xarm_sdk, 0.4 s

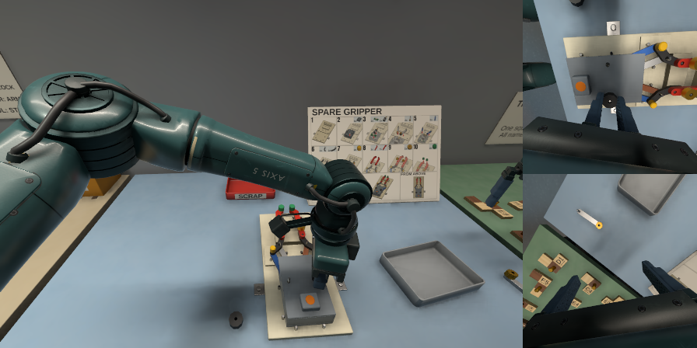R 425 -597 132, 0 0 -100, 57 82 0, 110. L 347 -129 62, 0 0 -100, 96 -27 0, 23. Base. Camera 118 -5 445, 84 -5 -54, -6 -100 0
right.set_servo_cartesian([424.5, -597.3, 131.7, 179.9, 0.2, 144.9])
right.set_gripper_position(850)
left.set_servo_cartesian([347.0, -128.8, 62.1, -179.8, 0.0, 74.5])
left.set_gripper_position(177)
base.move(0.0, 0.0, 0.0)

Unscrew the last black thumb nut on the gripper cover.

right.set_servo_cartesian([424.6, -597.5, 131.8, 179.9, 0.2, 144.9])
left.set_servo_cartesian([348.0, -128.9, 62.1, -179.7, 0.1, 74.3])
left.set_gripper_position(293)
